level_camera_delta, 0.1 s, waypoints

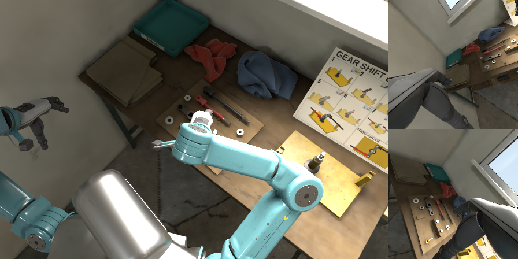R -22 717 337, 0 100 0, 25 0 97, 96, tips 15 -12 123, 21 106 124, 4 106 125. L -422 669 357, 0 100 0, -25 0 -97, 96, tips 15 12 123, 21 -106 124, 4 -106 125. Base. Camera 1830, -5 89 45, 100 5 0

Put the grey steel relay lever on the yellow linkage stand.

R498509509t500503501i500497501m500497500 B500500500
